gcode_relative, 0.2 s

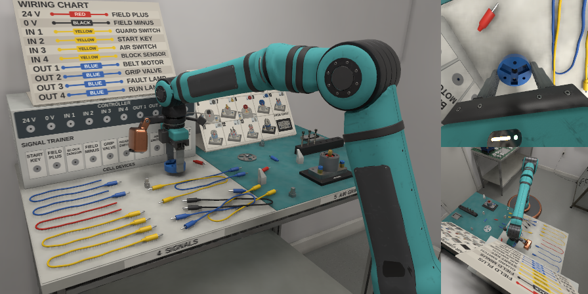R 674 441 28, 0 0 -100, -94 -33 0, 65. Base. Camera -397 497 485, 92 -17 -35, -17 -98 2

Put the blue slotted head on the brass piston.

G91 G1 X-4.1 Y-22.1 Z13.6 A-0.1 B0.1 C-2.5 S53.9
